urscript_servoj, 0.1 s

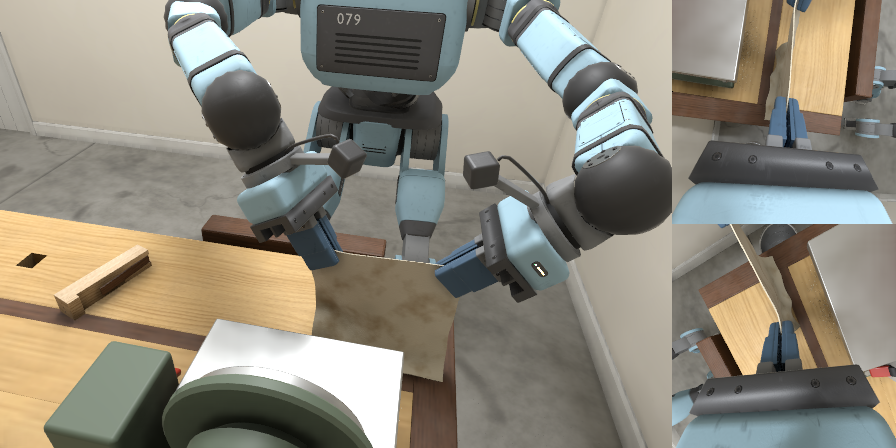R joints 89 1 -91 35 113 -64 134, 837 28 1015, 15 53 -84, 97 -26 1, 2. L joints 78 17 -60 38 105 -83 106, 838 172 1014, 0 -70 -71, -100 0 0, 2. Torso joints 266. Camera 1216 106 1322, -81 -14 -57, -19 98 4
servoj([1.5455, 0.0173, -1.5825, 0.6174, 1.9671, -1.1148, 2.3336]) # right
rq_move(250) # right
servoj([1.3555, 0.2910, -1.0497, 0.6567, 1.8300, -1.4439, 1.8510]) # left
rq_move(250) # left
set_torso([0.266])

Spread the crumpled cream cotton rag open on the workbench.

servoj([1.5311, 0.1053, -1.6214, 0.8138, 1.9445, -1.0403, 2.4299]) # right
rq_move(255) # right
servoj([1.2849, 0.3776, -1.0619, 0.8449, 1.8405, -1.3892, 1.9191]) # left
rq_move(255) # left
set_torso([0.270])
